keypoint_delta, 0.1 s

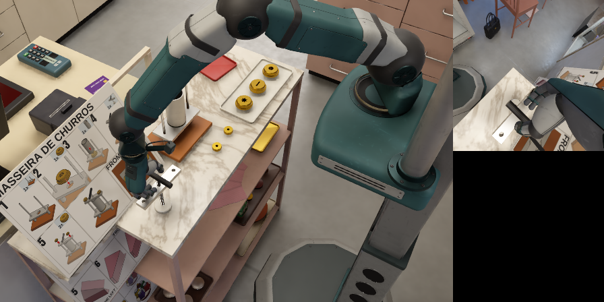R -181 985 686, 32 80 51, -43 60 -68, 37, tips 15 21 124, 21 73 125, 4 73 125. Base. Camera 1135, 0 78 62, 100 0 0

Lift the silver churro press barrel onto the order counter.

R495487492500500500500500500t500500500i500500500m500500500 B500500500
